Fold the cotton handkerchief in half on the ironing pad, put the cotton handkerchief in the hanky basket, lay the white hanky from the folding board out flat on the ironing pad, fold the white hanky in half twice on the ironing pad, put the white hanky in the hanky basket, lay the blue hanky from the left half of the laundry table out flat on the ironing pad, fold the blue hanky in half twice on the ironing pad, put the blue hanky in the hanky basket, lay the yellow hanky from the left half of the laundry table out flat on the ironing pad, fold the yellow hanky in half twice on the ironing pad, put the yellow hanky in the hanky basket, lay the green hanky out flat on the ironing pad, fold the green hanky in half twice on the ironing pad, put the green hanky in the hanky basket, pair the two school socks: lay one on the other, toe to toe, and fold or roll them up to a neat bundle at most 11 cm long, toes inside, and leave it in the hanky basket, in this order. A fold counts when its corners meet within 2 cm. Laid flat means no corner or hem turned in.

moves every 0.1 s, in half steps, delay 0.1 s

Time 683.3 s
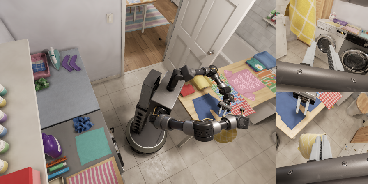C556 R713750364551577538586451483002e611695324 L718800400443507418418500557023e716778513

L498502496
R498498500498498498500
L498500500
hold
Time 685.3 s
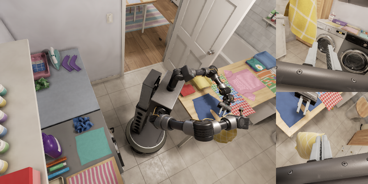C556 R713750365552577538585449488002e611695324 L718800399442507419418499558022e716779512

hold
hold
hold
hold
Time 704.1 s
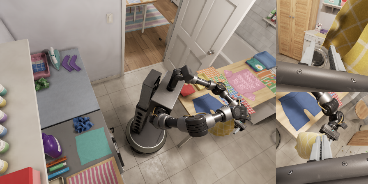C556 R700733372552577538585449488002e599687327 L715778354424494435435500576033e718775457

L487500491
L489500491
L491500493
L494500495
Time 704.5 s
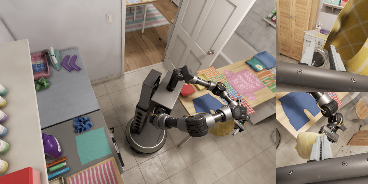C556 R700733372552577538585449488002e599687327 L712778352424494435435500576033e717776456

hold
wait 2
L498500500500500500495
hold
L500500500500500500495
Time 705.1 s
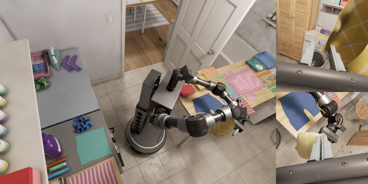C556 R700733372552577538585449488002e599687327 L712779352424494435435500576030e717776456

L500500500500500500495
L500500500500500500495
hold
L500498500500500500495
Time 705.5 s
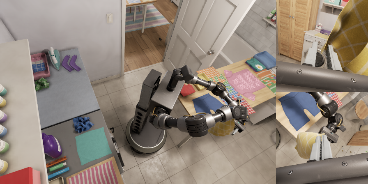C556 R700733372552577538585449488002e599687327 L712779352424494435435500576023e717776456

hold
L500500500500500500495
hold
L498500500500500500496
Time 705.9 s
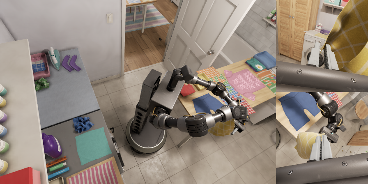C556 R700733372552577538585449488002e599687327 L712779352424494435435500576013e717776456

hold
L500500502500500498497
hold
L500498500500500500500
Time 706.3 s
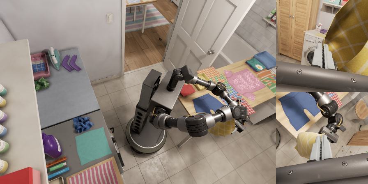C556 R700733372552577538585449488002e599687327 L712779352424495435435500576002e717776456

hold
L500500500500500500497
hold
hold
